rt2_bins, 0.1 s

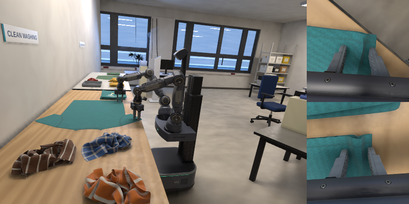R 529 -250 814, 1 0 -100, -100 -1 -1, 35. L 406 236 814, 0 0 -100, -56 83 0, 40. Base. Camera 559 1493 1318, -21 -94 -28, -98 20 7

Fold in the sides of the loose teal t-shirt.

0 129 128 128 128 128 128 191 129 127 128 128 128 128 185 128 128 128
